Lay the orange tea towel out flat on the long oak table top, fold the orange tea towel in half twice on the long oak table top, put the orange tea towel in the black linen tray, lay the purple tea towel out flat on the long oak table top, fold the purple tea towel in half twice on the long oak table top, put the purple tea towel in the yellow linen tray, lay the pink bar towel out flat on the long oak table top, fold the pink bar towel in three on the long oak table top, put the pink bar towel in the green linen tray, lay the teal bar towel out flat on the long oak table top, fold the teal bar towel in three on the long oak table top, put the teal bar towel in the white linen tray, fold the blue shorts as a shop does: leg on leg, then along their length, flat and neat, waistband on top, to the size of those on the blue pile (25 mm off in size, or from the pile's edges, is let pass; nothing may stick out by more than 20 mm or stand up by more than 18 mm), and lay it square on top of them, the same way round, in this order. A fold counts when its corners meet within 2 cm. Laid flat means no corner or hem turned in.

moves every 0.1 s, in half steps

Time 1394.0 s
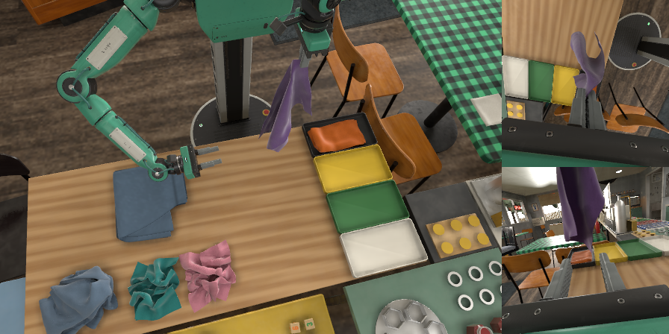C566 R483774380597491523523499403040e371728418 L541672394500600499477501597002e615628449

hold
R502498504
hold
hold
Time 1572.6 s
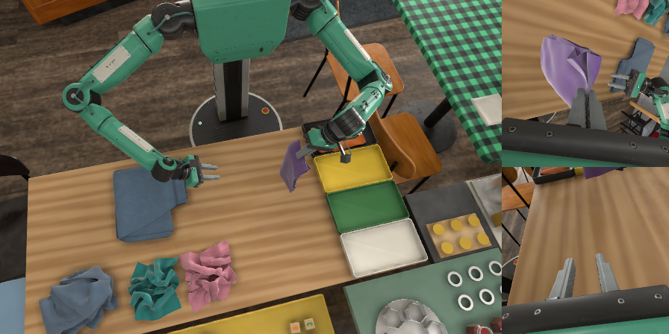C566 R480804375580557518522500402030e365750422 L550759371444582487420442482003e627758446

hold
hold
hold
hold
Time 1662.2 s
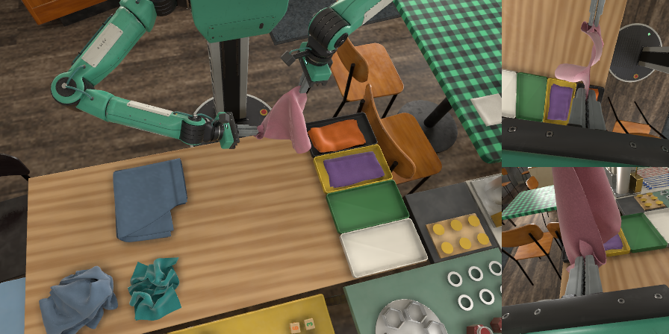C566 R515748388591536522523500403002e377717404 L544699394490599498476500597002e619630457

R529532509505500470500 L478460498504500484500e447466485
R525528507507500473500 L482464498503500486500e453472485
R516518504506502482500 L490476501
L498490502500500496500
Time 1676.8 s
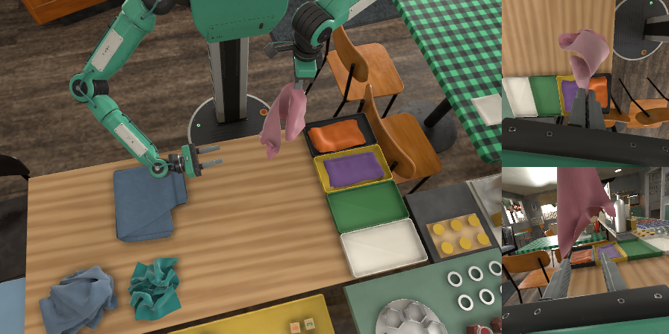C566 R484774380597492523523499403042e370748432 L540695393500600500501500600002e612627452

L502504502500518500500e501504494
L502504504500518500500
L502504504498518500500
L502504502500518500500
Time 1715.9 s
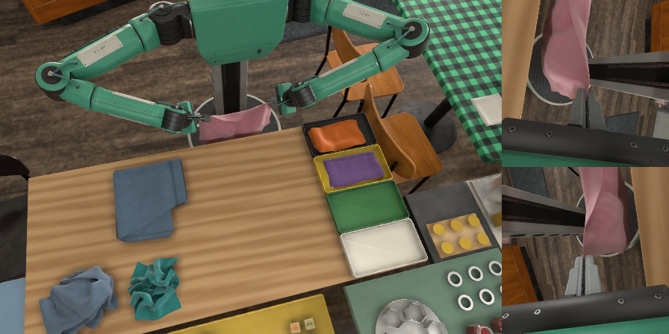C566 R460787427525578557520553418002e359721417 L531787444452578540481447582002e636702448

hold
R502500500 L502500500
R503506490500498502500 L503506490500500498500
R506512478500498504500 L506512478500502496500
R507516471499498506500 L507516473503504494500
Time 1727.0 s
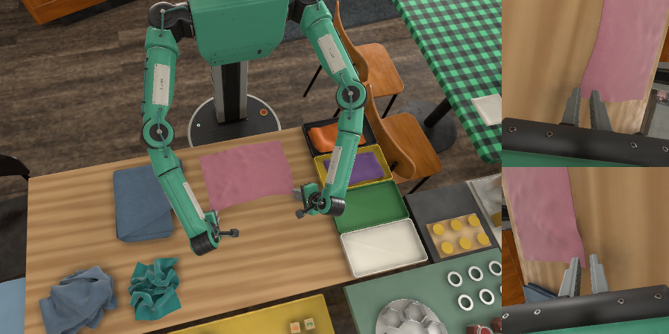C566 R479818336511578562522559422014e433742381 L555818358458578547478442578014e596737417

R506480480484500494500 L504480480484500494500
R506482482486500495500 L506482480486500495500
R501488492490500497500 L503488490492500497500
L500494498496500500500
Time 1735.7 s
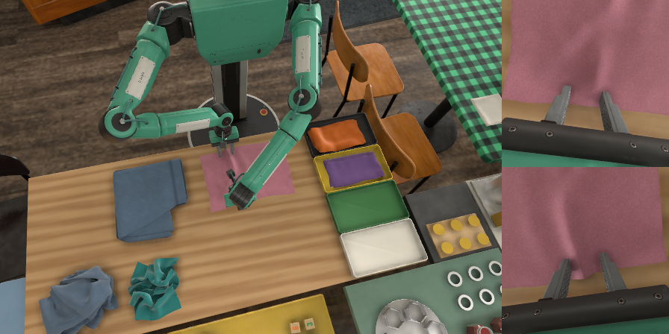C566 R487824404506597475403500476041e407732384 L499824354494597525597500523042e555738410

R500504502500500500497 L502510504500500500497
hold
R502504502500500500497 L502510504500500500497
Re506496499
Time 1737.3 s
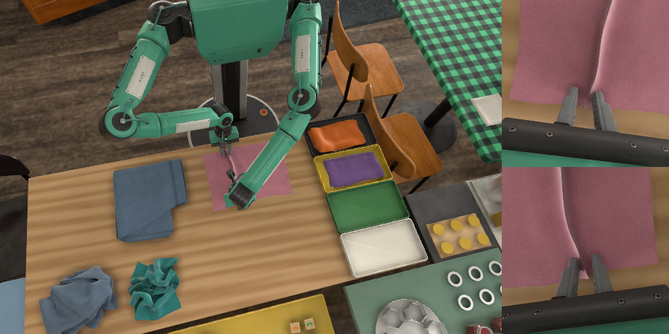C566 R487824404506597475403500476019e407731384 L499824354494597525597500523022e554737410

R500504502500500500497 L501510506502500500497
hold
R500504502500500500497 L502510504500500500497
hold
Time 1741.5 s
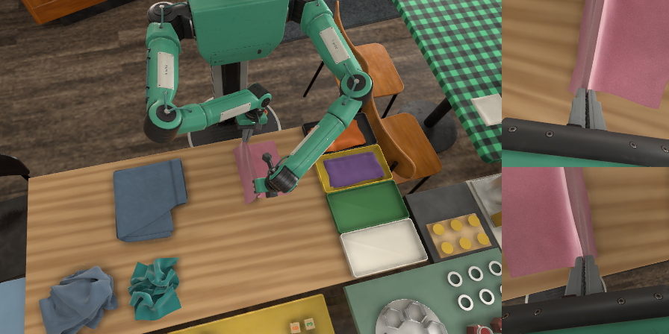C566 R507801409480593469407472478002e445718380 L520802358468593519594527522002e595724415

R525494509497500512500e554494507 L525494507497500514500
R523508506497500514500 L525506507497500514500
R523514506497500514500 L525512507499500514500
R523514508497500514500 L524512504497500514500
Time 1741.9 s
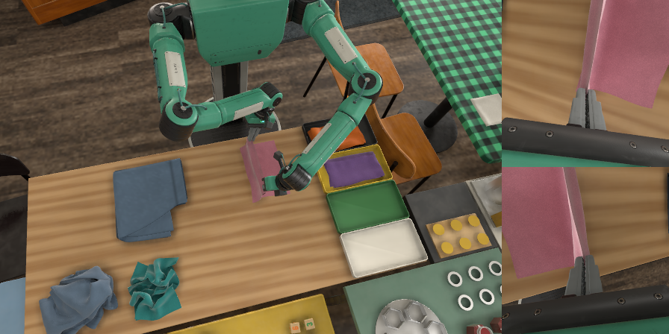C566 R512802410471590467410463478002e457718381 L525803359459590517590537521002e604728419

R523514508497500514500 L522514506497500514500e526520517
R521514508497500514500 L523514508497500514500
R523514508497500514500 L523512506497498514500
R523514508497500514500 L523512506497498514500
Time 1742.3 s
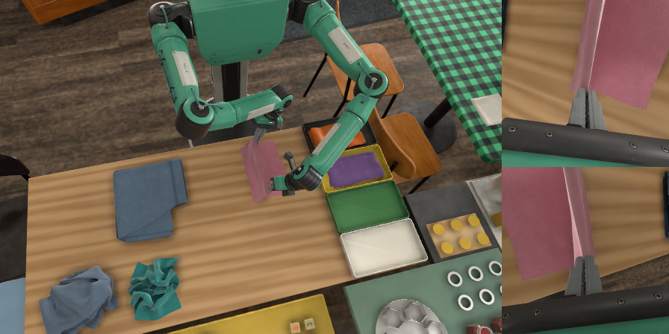C566 R518805411462585465414453479002e468721384 L530806360450585515586547521002e611732424

R525516507497500512500 L522514506497500512500
R523518506497500512500 L521520508497500512500
R521522508497500512500 L520524506497500512500
R519522508497500512500 L519522508497500512500
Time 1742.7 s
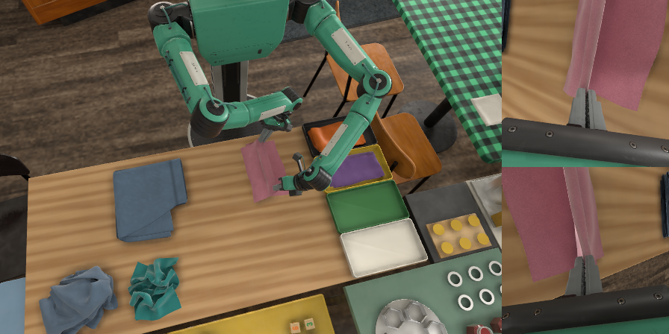C566 R523810412454580463419444481002e478725388 L535811361442581513581555520002e616738428

R522522506497500512500 L522522506497500512500
R520520506497500510500 L520520506495500512500
R512512505497498506500 L512512503497500508500
hold
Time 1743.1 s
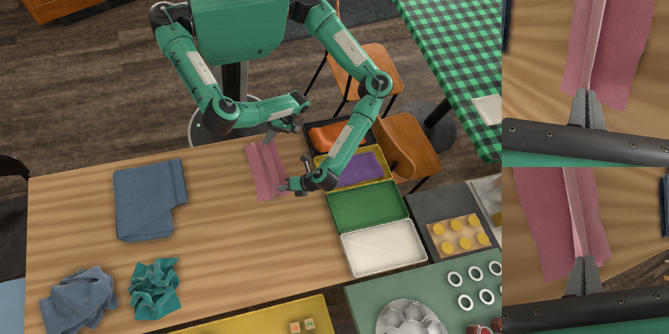C566 R527814413448576461424438482002e485729392 L540815362436576512577562518002e619744432

R496498502500500500500
hold
hold
hold
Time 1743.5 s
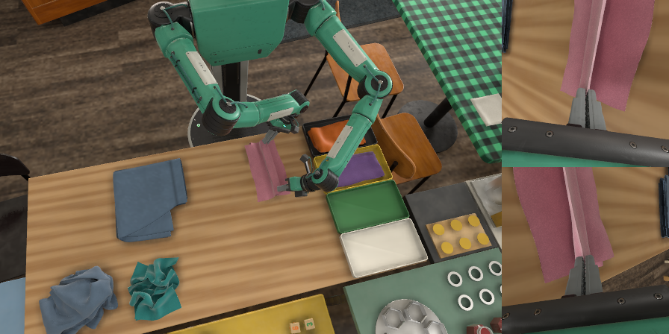C566 R527814413448576461424438482002e485729392 L540815362436576512577561518002e619744432

hold
R504504502500500502500 L502504502500500502500
R508510505 L508508505498500504500
R511514507500500504500 L511512507498500504500
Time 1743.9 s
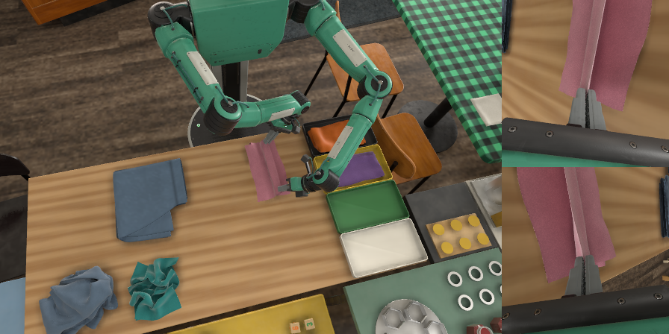C566 R528815413447575461424437482002e487730393 L541816362435575512576563518002e620745433

R512512505497500506500 L512510505498500504500
R512510505 L512510505500500504500
R510510503498500504500 L514510505500500504500
R512510505 L514510505500500504500
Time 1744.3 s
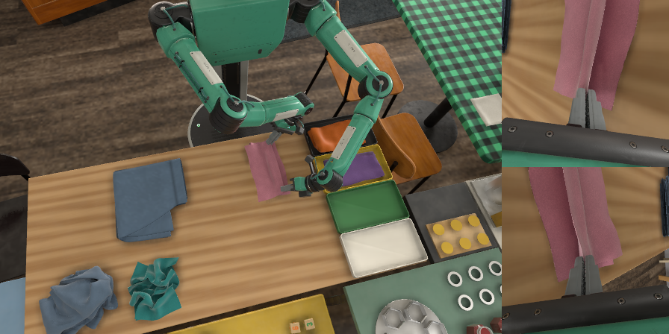C566 R531818414444573460427434482002e491733396 L544819363433573511574565517002e621748435

R514508505500500502500 L514510503
R514508505500500502500 L514510503498498502500
R512508505500500502500 L512508505
R506506505 L508504505500500502500
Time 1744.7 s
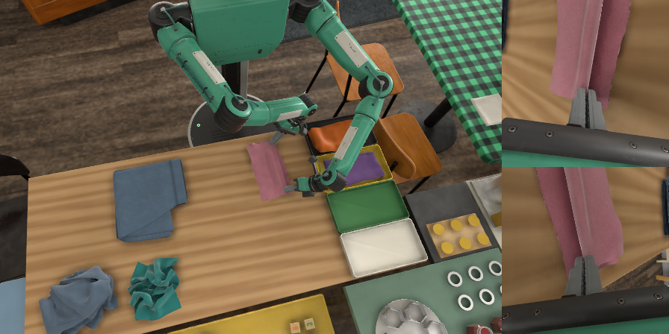C566 R534820415443572460428433483002e495735398 L547821364432572510573566517002e623749437

hold
hold
R498498502
hold
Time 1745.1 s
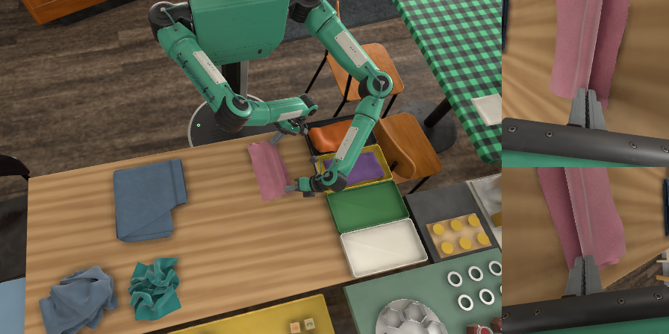C566 R535821415443572460428433483002e495735399 L547821364431572511572567517002e623750437

hold
R496498502 L498498502
L496498502
R496498502
hold
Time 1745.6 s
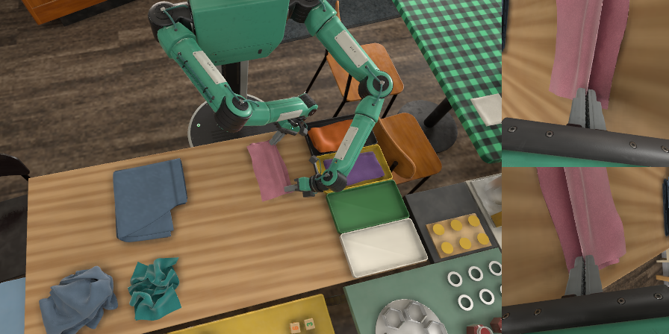C566 R534820415443572460428433483002e495735399 L547821364431572511572567517002e623750437

hold
R498498502503500492500
R498498504504500482500
R496498502504500478500
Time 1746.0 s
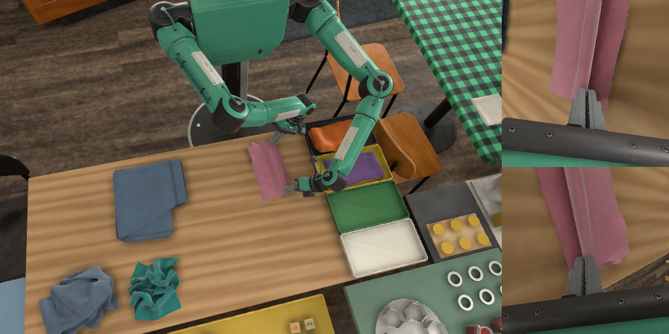C566 R534821415449577461423440481002e492734397 L547821364431572511572567517002e623750437

R496498502506500478500
R498498502506500478500 L498498500
R498498502506500480500
R500498502503500488500
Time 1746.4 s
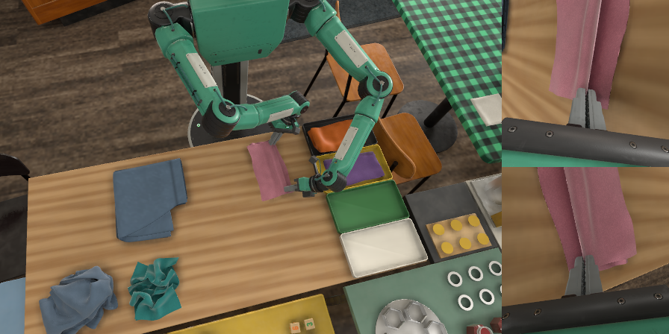C566 R534820415461585464415452479002e485732392 L547822364431572511572567517002e623750437

hold
hold
hold
hold
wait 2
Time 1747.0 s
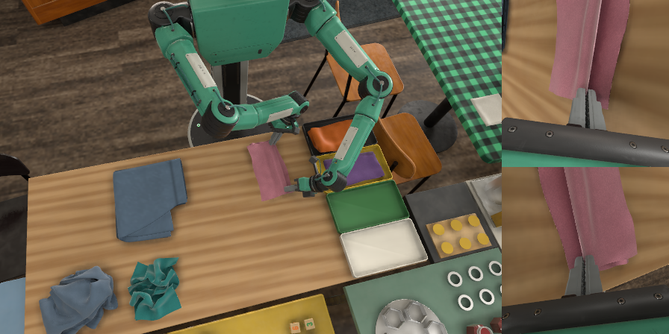C566 R534820415462585464415453479002e484732392 L547822364431572511572567517002e623750437

R498500502497502508500 L500496502
R498500502496502518500
R500498504496500524500 L500496502498500502500
R500498502494500523500
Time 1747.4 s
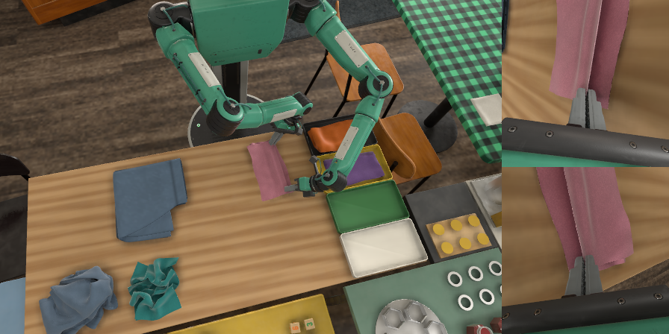C566 R534821415452580463420443481002e489734395 L547821364431571510572567517002e623750438

R500498502494500522500 L500498502500500502500
R500498504494500520500
R500498504497500512500
hold
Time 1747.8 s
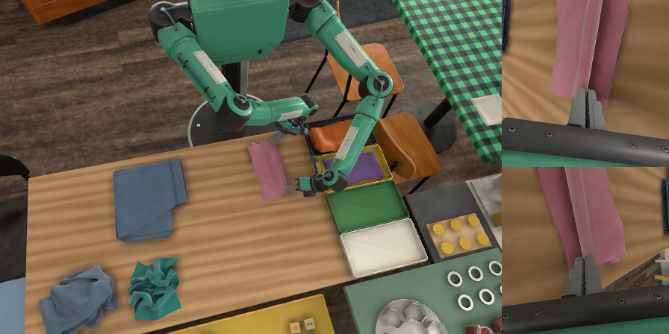C566 R535821415442571460429432483002e496735399 L548821364430571510571568517002e623750438

hold
R496498502500500500500
hold
R498498502500500500514 L498498500500500500515
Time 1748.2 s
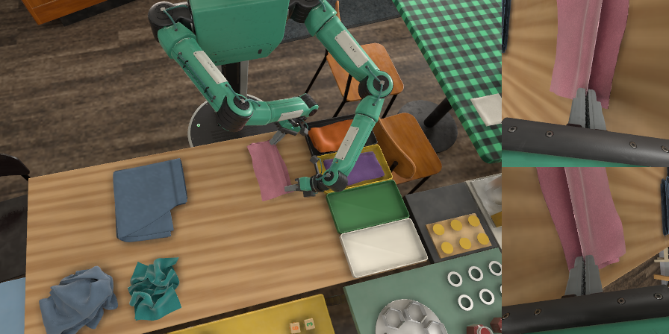C566 R535821415442571460429432483002e496735399 L547821364430571510571568517002e623750438

hold
hold
hold
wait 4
R498500500
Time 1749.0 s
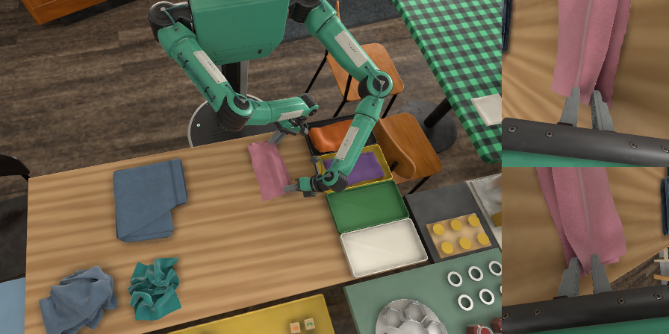C566 R535821415442571460429432483016e496735399 L547821364430571510571568517017e623750438

hold
hold
hold
R510496505 L511498507
R521494508 L523496510
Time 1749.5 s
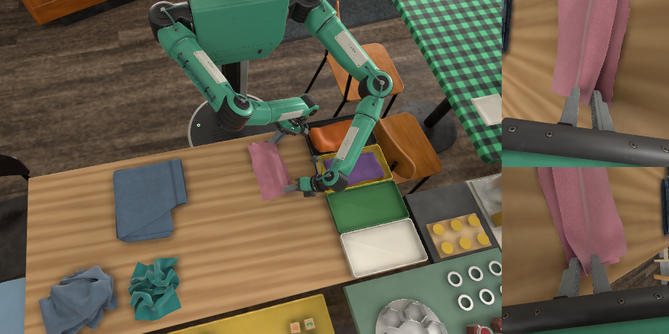C566 R536821415442571460429432483016e496736400 L548821364430571510571568517017e624750438

R529492511 L529494511
R529490509 L527490511500500498500e513488507
R523486508501498492500 L523484508501500492500
R516480506504500484500 L518480506504500484500
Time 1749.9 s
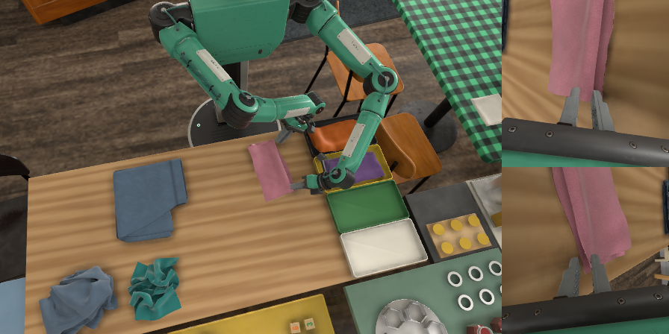C566 R542819417443572460428433482016e500735402 L555819366432572510573566517017e627747440

R514478503504500480500 L516478506504500480500
R514480503504500478500 L514478505504500480500
R516478506504500480500 L516478506504500480500
R516478506506500482500 L516478506506500480500
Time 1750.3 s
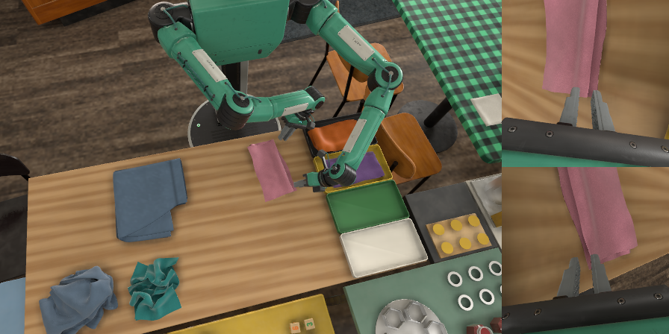C566 R545814418455581462419445481016e496731399 L558815367443581513581555519017e628740439

R508486503503500488500
L500494502500500496500
L498498504500500498500
hold
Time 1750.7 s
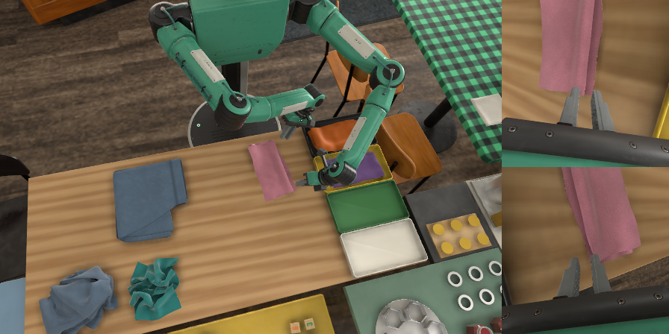C566 R547813418459584464416450480016e494730398 L560813367447584514584550520017e628737438

R498498502 L498498502
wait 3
L496498502
hold
hold
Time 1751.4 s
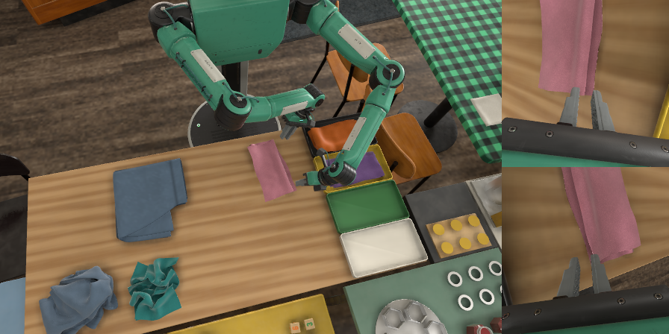C566 R547813418459584464416450480016e494730398 L559813367447584514584550520017e628737438

hold
R486478499503500488500 L486478497503500488500
R472458497506500477500 L473458493506500477500
R462448494507500471500 L465448492507500471500
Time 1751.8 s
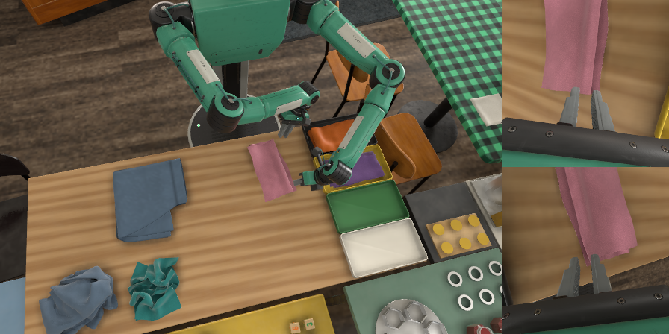C566 R543807417468589466411460479016e488727393 L556808366456588517589540522017e625732435

R465450492507500471500 L466452495507500471500e456442457
R470450495507500473500 L468450495507500471500
R472450495507500473500 L468446495507502471500
R470452495507500473500 L469446493507502473500
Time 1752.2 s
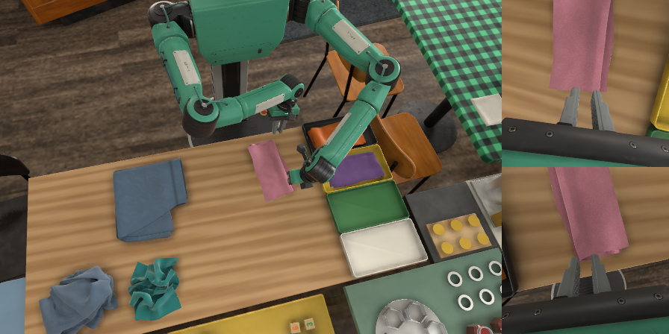C566 R537797416488595470405481477016e471720385 L549797364476595521596519523017e616720426

R472452495507500473500 L471450493507500475500
R482470498 L480468496504500482500
R494490501503500494500
R502498502
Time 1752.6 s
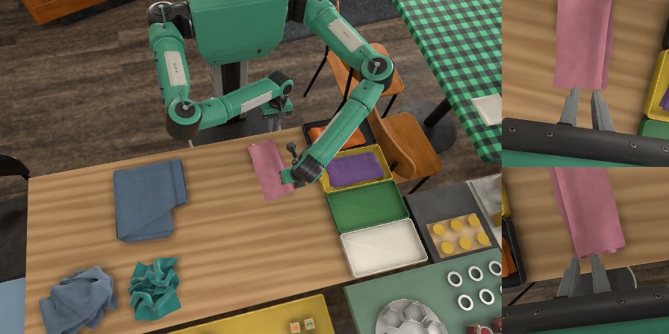C566 R534792415498596473403492477016e459718382 L546792363486596523597508523017e608714422

hold
hold
hold
B500495500
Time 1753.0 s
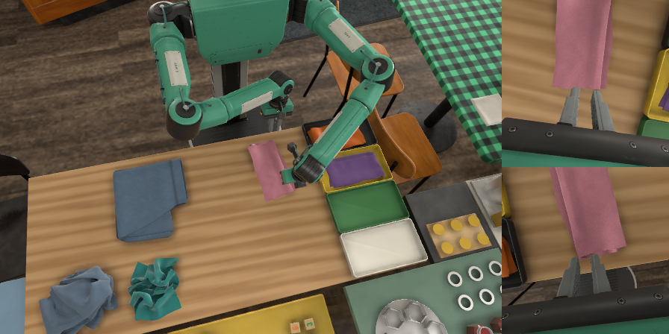C566 R534792415498596473403492477016e459718382 L546792363486596523597509523017e608714422

B500483500
B500469500
B500459500
B500459499
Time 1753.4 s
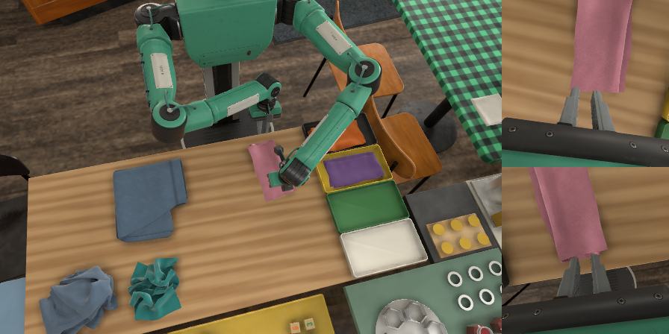C566 R520792412498596473403492477016e447718379 L532792360486596524597508523017e597714419

B500468499
B500485500
hold
hold
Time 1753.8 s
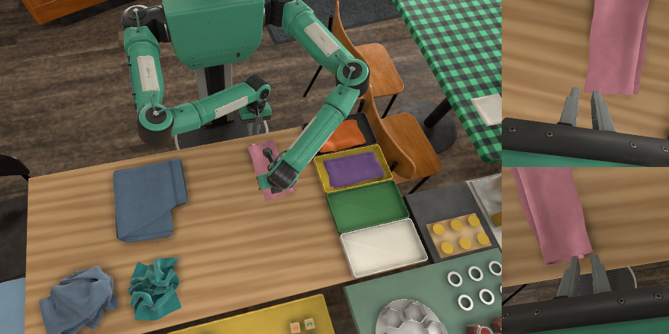C566 R515792411498596473403492477016e440718377 L527792359486596523597509523017e589714417

hold
hold
hold
hold
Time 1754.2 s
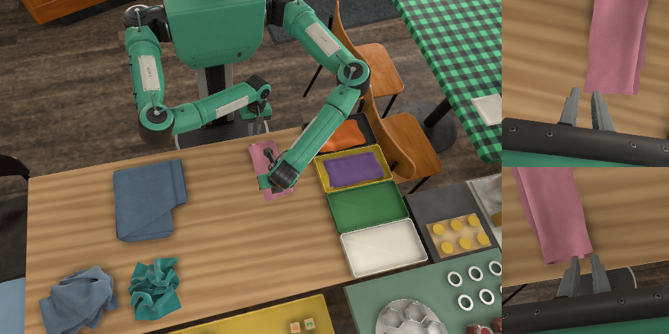C566 R514792410498596473403492477016e440718377 L526792358486596524597508523017e589714417

hold
hold
hold
R492504501503500488517 L490504501501500488516
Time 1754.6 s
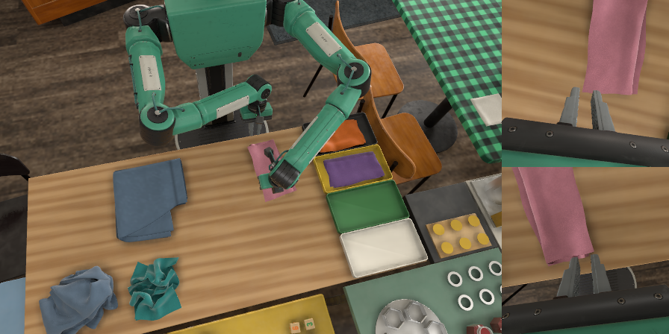C566 R515792411499596473403492477016e440718377 L527792359487596524597508523019e589714417

R486510501508500479500 L484508500502500476500
R480512498509500473500 L478510498503500472500
R482510496509500473500 L478510496505500472500
R484510498509500473500 L482510498505502472500
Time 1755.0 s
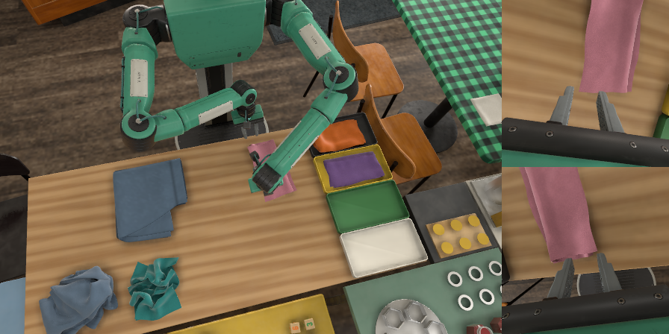C566 R512794410518596480404513477033e426723375 L523795358506596527597488523033e578712412

R486510499509500473500 L482508498503502472500
R486510499509498473500 L482508498503500470500
R484510498509498473500 L480508500503500470500
R484510498511500473500 L480508500503500472500
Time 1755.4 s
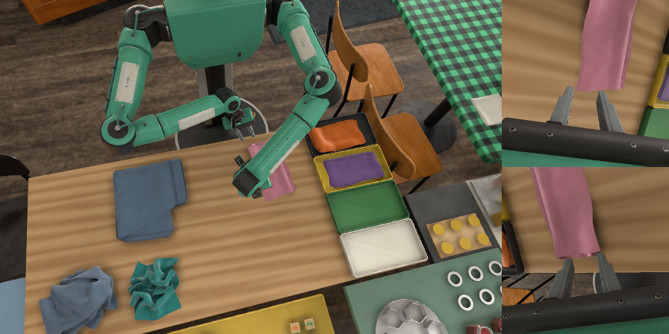C566 R508797409537592486408533478033e409731376 L519797357527592529592467521033e564712407

R486510497511500473500e420532516 L482512498503500472500
R490520499509500473500 L484524498505500470500
R492534499507500471500 L486536497507502471500
R494540501507500471500 L486542495507502471500
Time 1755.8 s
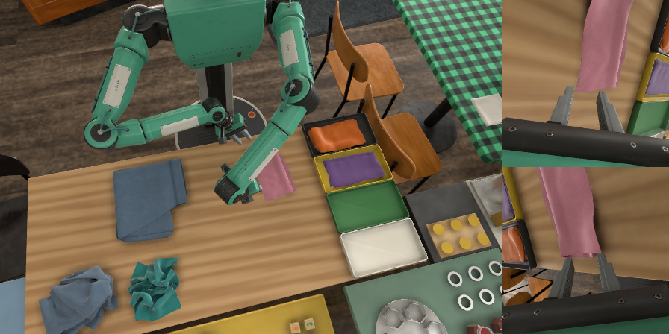C566 R506803408555583492417553481033e392741380 L516803356546583532583447519033e547718404

R494538499507500471500 L484540496507500471500
R492536501507500469500e432552539 L486540499507500469500
R490532501505500470500 L488536501505500472500e410584513
R494520503504500482500 L492522503502500482500e443560512
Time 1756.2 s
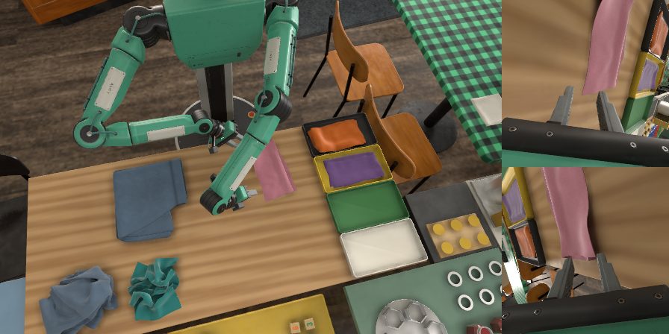C566 R504810408571570496431570483033e378752388 L512812355561570537570430517033e528733405

L502506504
L506500503500502500500
hold
hold
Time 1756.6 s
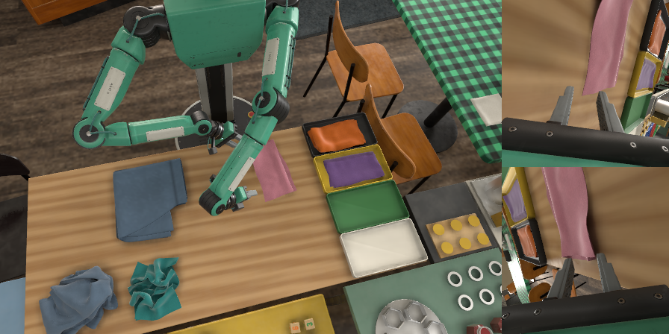C566 R504810408572569496431571484033e377753389 L512812355562569536569429516033e526735406

hold
hold
L504498504
R504498504 L507498507
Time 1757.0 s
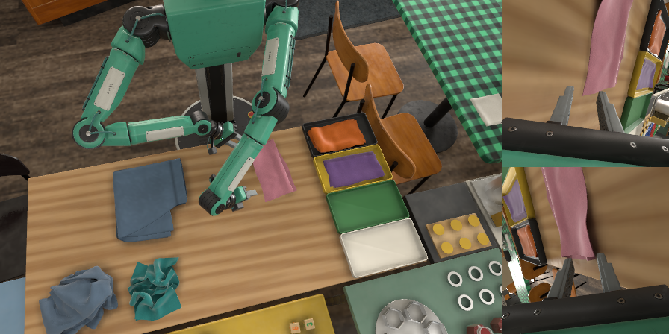C566 R504810408572569496431571484033e377753389 L512812355563569536569429516033e526735406

hold
hold
hold
R510508505
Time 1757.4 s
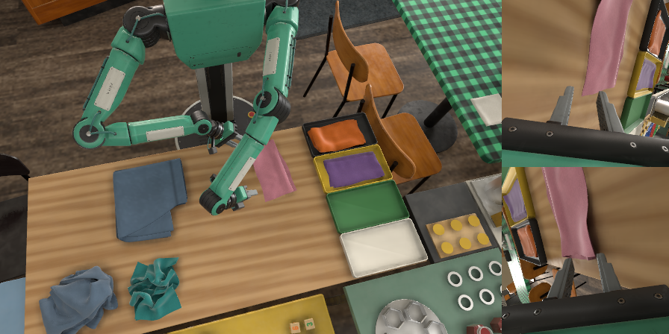C566 R505810408572569496431571484033e377754389 L513812355563569536569429516033e527735405

R518518506
R520520506
R520518506
R519516508
